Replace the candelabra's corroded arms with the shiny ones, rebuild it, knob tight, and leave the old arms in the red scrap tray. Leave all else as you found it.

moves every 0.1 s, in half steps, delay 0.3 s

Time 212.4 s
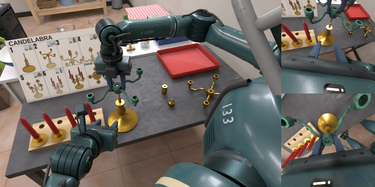C545 R479608366501600503599499490035e548563390 L473613330510557581599501487044e459593212

R500486500
R501486498
R503484500
R500484500
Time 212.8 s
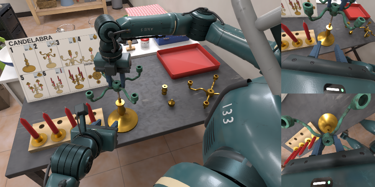C545 R478605366501600503599499489035e548561389 L473613330510557581599501487044e459593212

R500486500
R500486500
R502484501
R500484500
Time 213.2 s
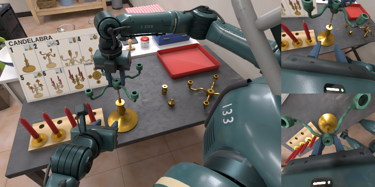C545 R478603366501600503599499489035e548560389 L473613330510557581599501487044e459593212

R500484500
R500486500
R500488500
R501490498
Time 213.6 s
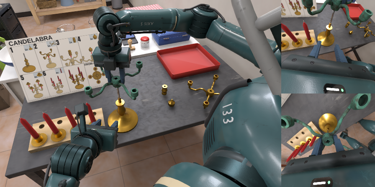C545 R479601366501600503599499489035e548559389 L473613330510557581599501487044e459593212

R501492498
hold
hold
R504494505
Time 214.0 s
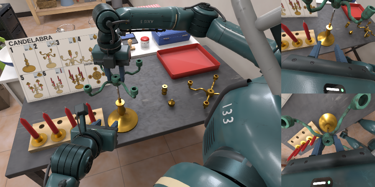C545 R479599366501600503599499489035e548558388 L473613330510557581599501487044e459593212

R510494510
R518492519
R525490527
R533488533
R539490537
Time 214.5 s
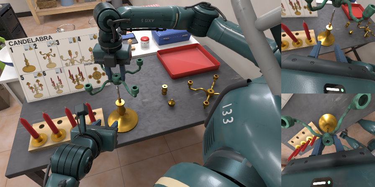C545 R479598367501600503599499489035e549557389 L473613330510557581599501487044e459593212

R545496544500498500500
R547502551500496500500
R549508555500496500500
R551512556498496499500
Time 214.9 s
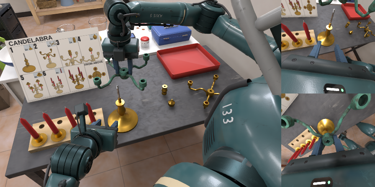C545 R486597374501600503599500490035e556557395 L473613330510557581599501487044e459593212

R553514555498494499500
R553512555500494500500
R552514554501496498500
R551514556501496498500
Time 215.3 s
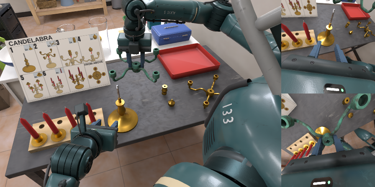C545 R497599386500600502600500493035e568560403 L473613330510557581599501487044e459593212

R551514556500494500500
R551512556500494500500
R553512555500496500500
R553512555500496500500
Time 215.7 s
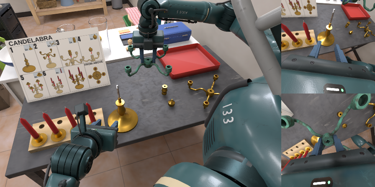C545 R508603398501600503600499497035e581563408 L473613330510557581599501487044e459593212

R552512554500494500500
R550512553500494500500e550500503
R549512555501496498500
R551512556501496498500
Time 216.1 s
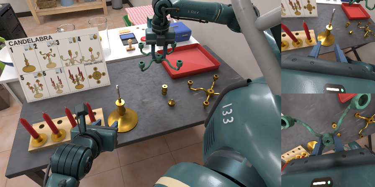C545 R520607411500600502600500501035e593565410 L473613330510557581599501487044e459593212

R551514556500494500500
R551514556
R552512554500496500500
R552514554500494500500
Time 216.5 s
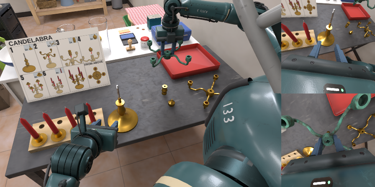C545 R531610423501600503600499506035e604566411 L473613330510557581599501487044e459593212

R551514556500494500500
R549516555501494498500
R549518555503496500500
R546522555502496501500
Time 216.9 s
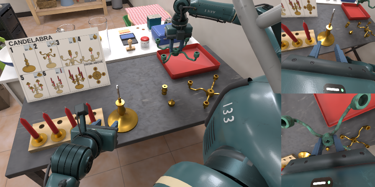C545 R542614436500600502599500510035e612568410 L473613330510557581599501487044e459593212

R543524553500494500500
R540524550500494500500
R538526549501496498500
R533528550501496498500
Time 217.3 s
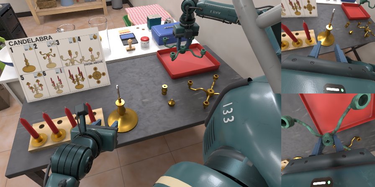C545 R553619448500600503599500514035e617570409 L473613330510557581599501487044e459593212

R528532549500494500500
R528536549502494501500
R526540545502494501500
R524542538501494498500
